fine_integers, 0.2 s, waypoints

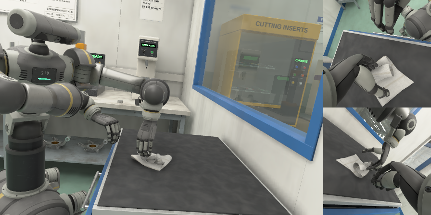R 501 138 78, 35 13 -93, 87 32 37, 0, tips 12 43 103, 21 42 103, 2 40 104, -10 42 102, -23 44 92. L 584 229 65, -13 53 -84, -19 82 54, 66, tips 12 0 104, 17 -78 105, 4 -79 105, -11 -79 102, -23 -78 90. Camera 1139 -380 383, -63 75 -20, 75 65 12
50065,13768,7764,16569,23676,4640,0,1175,4345,10326,2135,4204,10304,239,4038,10448,-1021,4223,10227,-2322,4354,9174,58445,22935,6466,3421,-29291,-8662,6625,1229,31,10414,1733,-7847,10527,350,-7860,10502,-1081,-7882,10249,-2292,-7848,9042

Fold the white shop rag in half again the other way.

50065,13771,7766,16569,23675,4640,47,725,3625,10514,2113,4179,10293,201,4251,10546,-1020,4232,10227,-2323,4359,9173,58574,22764,6515,3416,-29292,-8663,6602,1268,11,10439,1719,-7846,10529,424,-7920,10534,-1070,-7939,10212,-2374,-7980,9046
